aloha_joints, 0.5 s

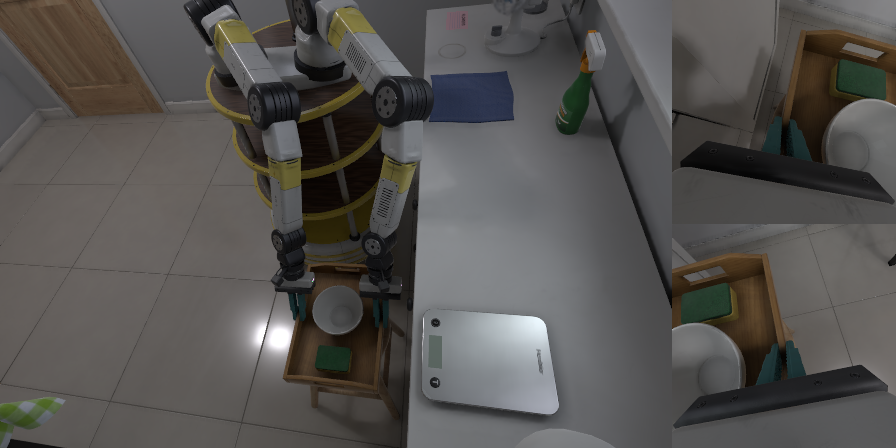R joints -39 102 -30 68 -7 -7 54, 694 75 484, 50 0 -87, 0 -100 0, 11. L joints 39 91 20 75 22 -15 -70, 693 324 486, 50 0 -87, 0 -100 0, 11. Camera 1106 442 1544, -56 -23 -79, -16 97 -17
[0.681, 1.585, 0.356, 1.306, 0.390, -0.268, -1.221, 0.10, -0.673, 1.784, -0.516, 1.195, -0.123, -0.127, 0.939, 0.10]

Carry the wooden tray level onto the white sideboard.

[0.677, 1.527, 0.351, 1.370, 0.402, -0.279, -1.208, 0.00, -0.685, 1.725, -0.509, 1.268, -0.132, -0.142, 0.926, 0.00]
